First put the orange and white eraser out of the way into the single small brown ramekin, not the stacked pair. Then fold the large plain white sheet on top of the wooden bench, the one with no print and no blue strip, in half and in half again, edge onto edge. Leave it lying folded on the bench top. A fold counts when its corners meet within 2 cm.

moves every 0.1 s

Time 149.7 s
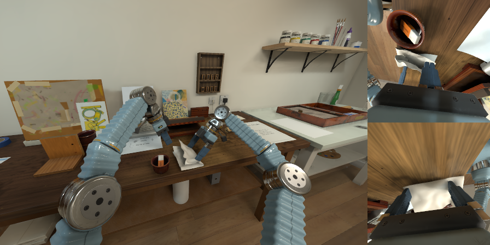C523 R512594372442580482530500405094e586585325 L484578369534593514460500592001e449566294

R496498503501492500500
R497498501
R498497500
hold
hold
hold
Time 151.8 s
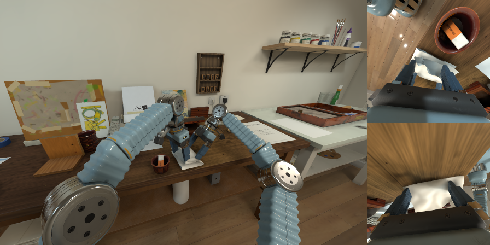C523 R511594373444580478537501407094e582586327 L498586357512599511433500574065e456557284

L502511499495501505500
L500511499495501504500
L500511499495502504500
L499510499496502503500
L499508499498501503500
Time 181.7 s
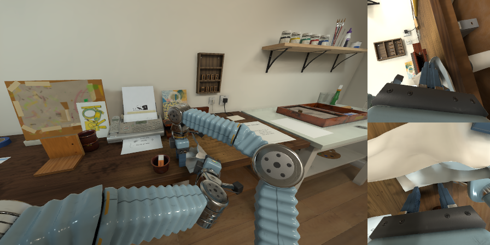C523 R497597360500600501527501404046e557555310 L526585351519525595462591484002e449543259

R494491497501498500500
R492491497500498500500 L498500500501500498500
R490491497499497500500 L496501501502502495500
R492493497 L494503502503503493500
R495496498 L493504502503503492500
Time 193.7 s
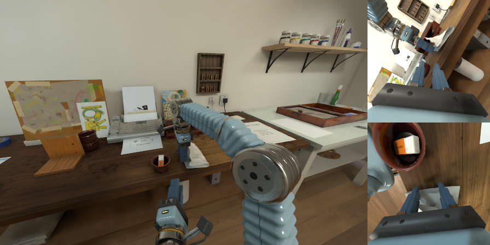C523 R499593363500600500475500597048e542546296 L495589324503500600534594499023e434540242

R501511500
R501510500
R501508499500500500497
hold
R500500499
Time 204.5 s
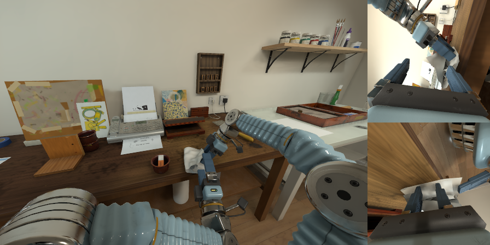C523 R522596362447585504494500400036e569545281 L519581341495473596492596526093e461548267

L499504502502500500500
L499504500
L499505500501500500500
L500505499501500500500
L499504499
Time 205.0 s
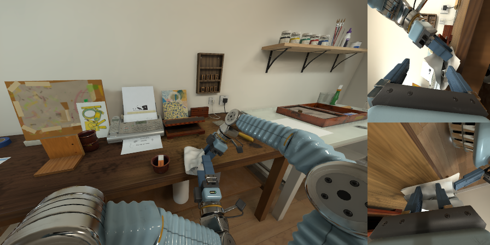C523 R522596362447585504494500400036e569545281 L519584342495471596492596528093e463549269

hold
hold
L500499499
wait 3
L501500499501500499500
L502501499503500498500
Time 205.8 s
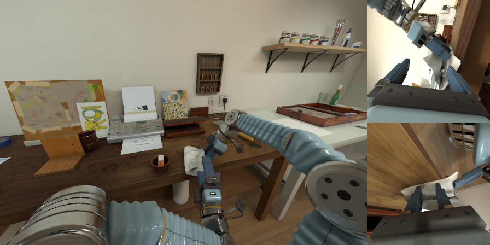C523 R522596362447585504494500400036e569545281 L519585341495471595492595529093e464550270

L503502499503501498500
L502501500503501498500
L501500501
L500499502
hold
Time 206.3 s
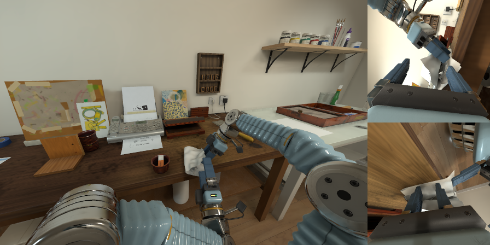C523 R522596362447585503494500400036e569545281 L520586342495467594495594532093e466551272

hold
hold
L500498502499500500500
L499497504
L499495505498500500500
L498495504497500500500
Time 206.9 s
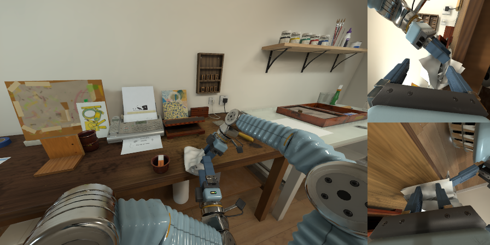C523 R522596362447585504494500400035e569545281 L520585344495469595494595531093e465551272

L498494504496500499500
L498494504495500499500
L498493504495500500500
L498494504494500500500
L497495505494500500500
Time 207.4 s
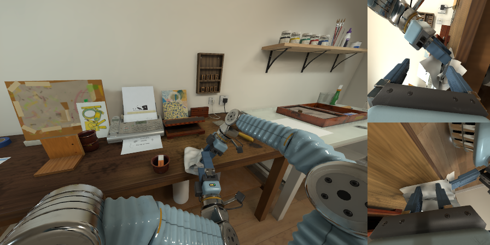C523 R522596362447585504494500400035e569545281 L520583346495477597495597522093e461549270

L497495504495500499500
L498496503497500500500
hold
hold
hold
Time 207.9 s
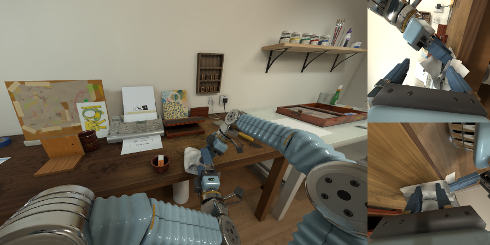C523 R522596362447585504494500400036e569545281 L519582348495483598495598517093e459548269

L500500497502500500500
L501501495505500500500
L502502494506500500500
L502502494506500500500
L501503493506500500500
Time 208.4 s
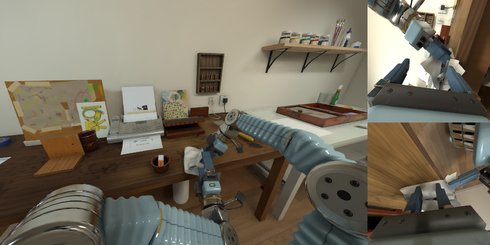C523 R522596362447585504494500400035e569545281 L520584346495475597495597525093e462549270

L501503493505500501500
L501502493504500501500
L500501493504500500500
L500501493502500500500
L499500492500500500500
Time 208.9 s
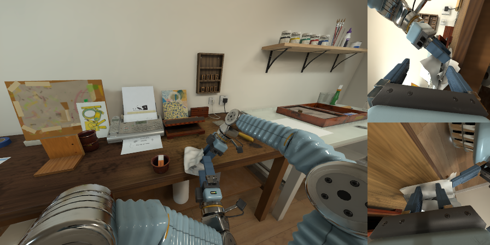C523 R522596362447585504494500400035e569545281 L520585343495470595495595530093e465551271

L499498492498500500500
L498497493497500499500
L497495495495500499500
L497493497493500500500
L497490497492499500500
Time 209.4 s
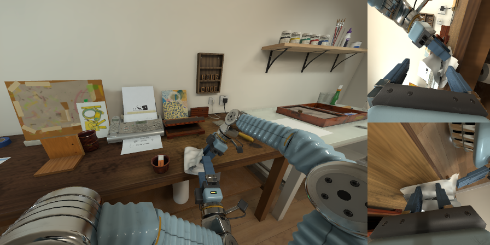C523 R522596362447585504494500400035e569545281 L519584340495478597495597522093e462548268

L498489498491499500500
L498489498491500501500
L498490498492500501500
L499492498
L500495498498500500500
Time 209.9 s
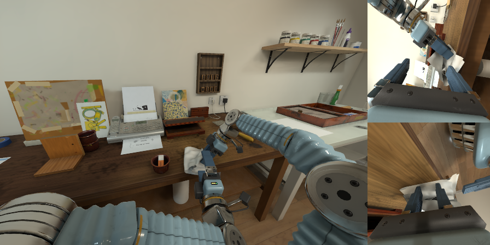C523 R522596362447585504494500400035e569545281 L519580340494489599494599511093e456545263

hold
hold
hold
L502499493501500499500
L504500488501500498492
L505503489
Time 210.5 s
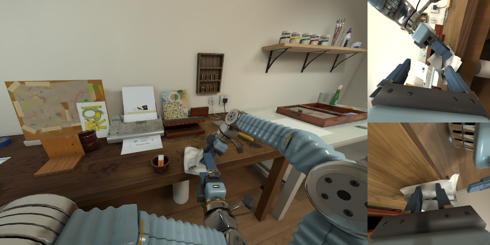C523 R522596362447585504494500400035e569545281 L520580337494489599495599511085e457545262

L503506495500500498492
L503509499501500498500
L503510500501500499492
L502510500501500499500
L502510500501501499492
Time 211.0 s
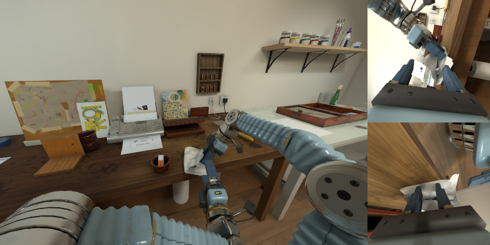C523 R522596362447585504494500400035e569545281 L522585337494488599498599512066e460547265

L502509500
L503510500501500500492
L503510500502500499500
L502509501502500499492
L501508503
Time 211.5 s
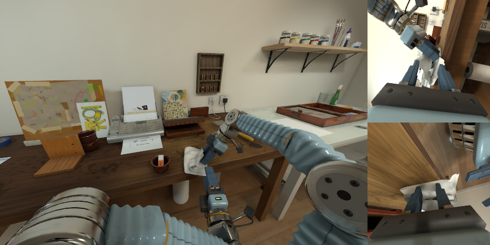C523 R522596362447585504494500400035e569545281 L523591338495486599499599514048e464549268

L500506505502500500492
L500506507502500500500
L499505508502500500492
L499504508502500500500
L499503508502500500492
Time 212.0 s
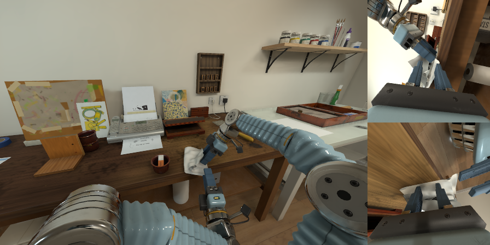C523 R522596362447585504494500400035e569545281 L523594342495483598499599517026e467551272

L499502508
L499501508500500500492
hold
L499499501500500500495
hold
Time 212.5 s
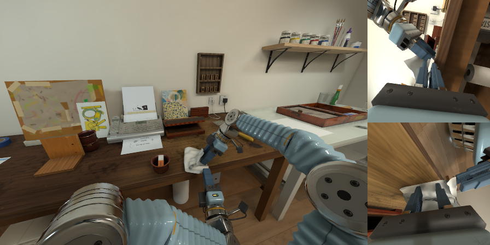C523 R522596362447585504494500400035e569545281 L523595344495483598498598517011e467552273

hold
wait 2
L500498495
L500499491
L500499488
L500499487
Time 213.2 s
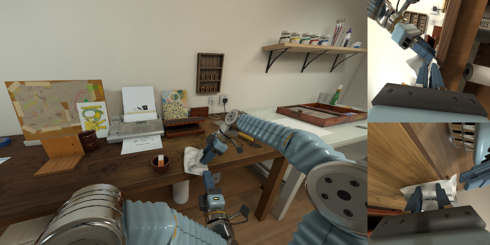C523 R522596362447585504494500400035e569545281 L523595341495483598499598517011e467552273

L500498488
L499497489498500500506
L496493493496500499500
L494490495494500499512
L493489497493500499500
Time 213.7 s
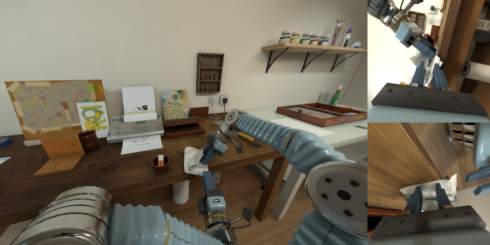C523 R522596362447585504494500400035e569545281 L522593337495489599499599511023e465550269

L494489497492500500505
L494489497492500500500
L494489497492500500500
L496492497
L498495498
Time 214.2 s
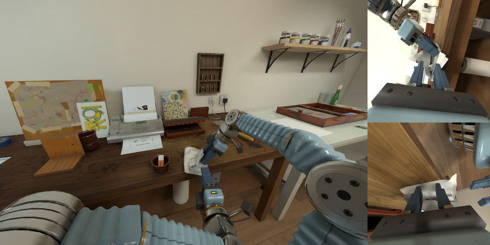C523 R522596362447585504494500400035e569545281 L520589336495500600499600500028e457546264

hold
hold
L499499500502500502495
L499500502504499504500
L499501503506499505492
L499500502506500505492
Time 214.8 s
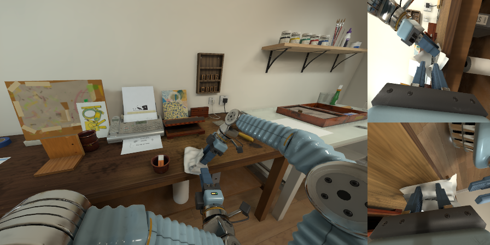C523 R522596362447585504494500400035e569545281 L519589337494495600495600505020e459547265

L499500502506500505492
L499500503506500505495
L499501505505500505500
L498501508504500503500
L498500511503499501500
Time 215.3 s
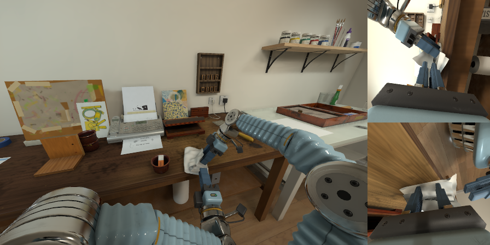C523 R522596362447585504494500400035e569545281 L519590341495485599487598514010e461548268

L498499512503500500500
L499500511502500500500
L499501509502500500500
L500503505
L499504502
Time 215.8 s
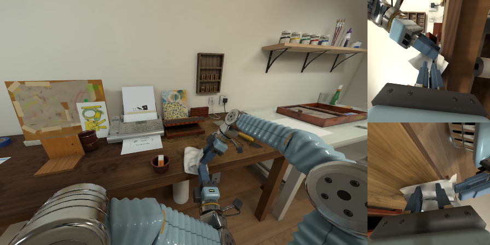C523 R522596362447585504494500400035e569545281 L519592345494483598487598517010e463550271

L499505500
L499505499
L500503499
hold
hold
hold
